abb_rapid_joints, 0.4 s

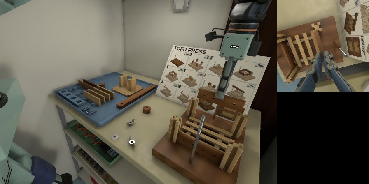R joints 8 57 -17 51 16 72 47, 675 -170 176, 2 1 -100, 93 36 2, 7. Torso joints 405. Base. Camera 232 -384 382, 45 77 -46, 87 -49 2
MoveAbsJ [7.8,57.3,-17.0,51.3,15.7,72.4,47.0], vmax, fine, tool0;
g_MoveTo 6.8;
Set_torso [405.1];
Set_base [0.0,0.0,0.0];

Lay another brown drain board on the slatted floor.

MoveAbsJ [7.8,57.8,-17.0,51.4,15.8,71.3,46.9], vmax, fine, tool0;
g_MoveTo 0.0;
Set_base [-0.2,-0.2,0.0];
